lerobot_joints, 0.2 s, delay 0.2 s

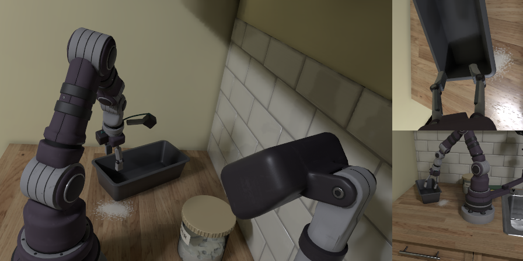R joints -14 22 14 120 1 18 -138, 256 141 109, 28 22 -93, -24 -92 -29, 44. Camera -218 -329 550, 78 42 -45, 54 -82 17
{"j1.pos": -14.2, "j2.pos": 22.1, "j3.pos": 13.5, "j4.pos": 120.2, "j5.pos": 0.5, "j6.pos": 17.9, "j7.pos": -137.8, "grip.pos": 48}

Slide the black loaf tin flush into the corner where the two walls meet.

{"j1.pos": -4.3, "j2.pos": 18.7, "j3.pos": 7.6, "j4.pos": 129.8, "j5.pos": -7.5, "j6.pos": 13.1, "j7.pos": -150.0, "grip.pos": 48}
